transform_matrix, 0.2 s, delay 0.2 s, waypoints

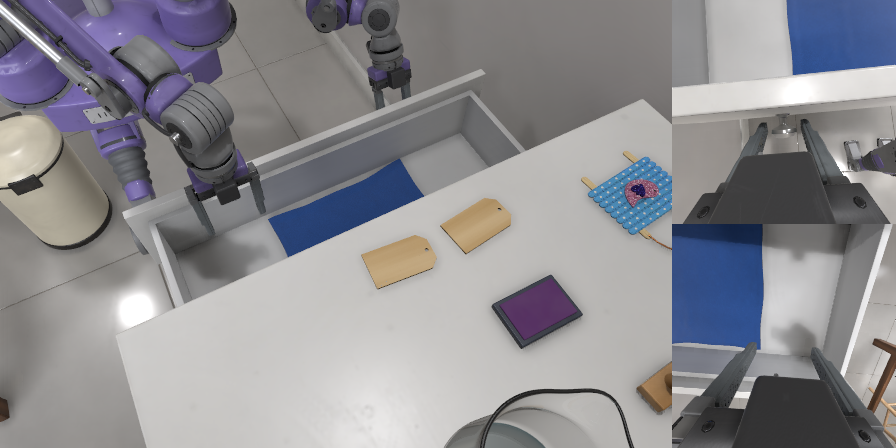R 408 71 706, 0 0 -100, 0 -100 0, 80. L 251 481 571, 37 0 -93, 0 -100 0, 48. Camera 908 40 1435, -48 20 -85, 44 90 -4
right matrix: 1.000 0.000 0.000 0.408 0.000 -1.000 0.000 0.071 0.000 0.000 -1.000 0.706; gripper: 0.080
left matrix: 0.928 -0.003 0.372 0.251 -0.004 -1.000 0.002 0.481 0.372 -0.003 -0.928 0.571; gripper: 0.048

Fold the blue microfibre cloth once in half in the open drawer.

right matrix: 1.000 0.000 0.000 0.406 0.000 -1.000 0.000 0.074 0.000 0.000 -1.000 0.702
left matrix: 0.926 -0.002 0.378 0.247 -0.002 -1.000 -0.002 0.482 0.378 0.001 -0.926 0.581
